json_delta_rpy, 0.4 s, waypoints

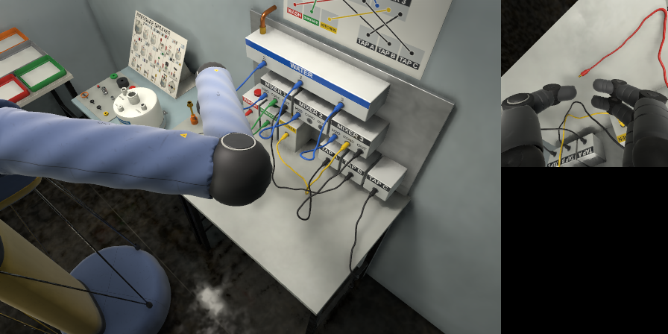R 643 -306 994, 10 -3 -99, 56 83 3, 24, tips 0 -24 159, 15 22 160, -15 22 160. Base. Camera 255 -969 1961, 35 49 -80, 76 -64 -6

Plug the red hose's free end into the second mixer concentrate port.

{"arm": {"position": {"x": -7.1, "y": -11.0, "z": -55.8}, "rotation": {"roll": 0.5, "pitch": 0.3, "yaw": -27.4}, "thumb": {"thumb_x": 0.0, "thumb_y": 0.5, "thumb_z": 0.0}, "index": {"index_x": 0.0, "index_y": 0.1, "index_z": -0.1}, "middle": {"middle_x": 0.0, "middle_y": 0.1, "middle_z": -0.1}}, "base": {"forward": 0.1, "left": 0.0, "turn_left": 0.0}}
